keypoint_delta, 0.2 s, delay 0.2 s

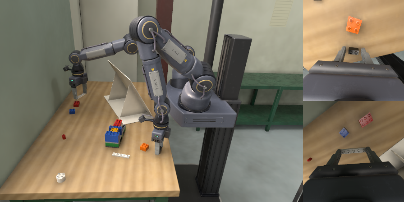R -402 522 1143, 0 100 0, 33 0 94, 79. L 63 620 787, 0 100 0, 32 0 95, 48. Base. Camera 1439, 2 43 90, 100 -4 0

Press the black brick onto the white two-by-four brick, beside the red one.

R500500500503500509497500491 L500502500488501462513500538 B500500500
